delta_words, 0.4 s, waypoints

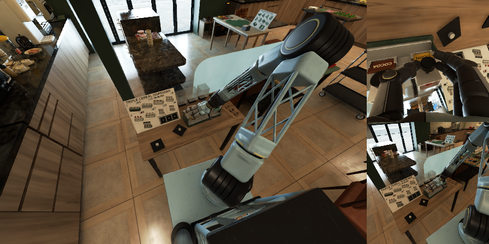R 108 781 655, -43 87 23, -86 -33 -38, 33, tips 0 -29 176, 30 22 177, 0 28 179, -30 99 174. Base. Camera 937, 0 80 60, 100 0 0

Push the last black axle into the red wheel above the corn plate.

R left 3 away 10 tipaway 1 tipright 1 close 15t500506498i500500500m500492498r500502499 B500500500
